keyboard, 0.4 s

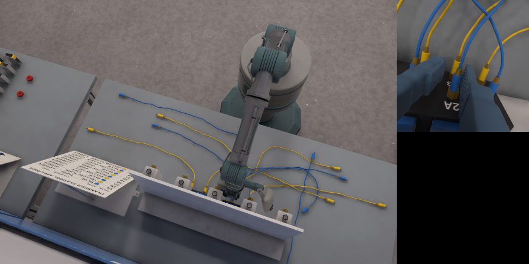R 80 1351 275, 6 99 -9, 94 -9 -32, 26. Base. Camera 1437, -4 93 37, 100 5 0

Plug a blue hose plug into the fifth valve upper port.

> d7 r16 w17
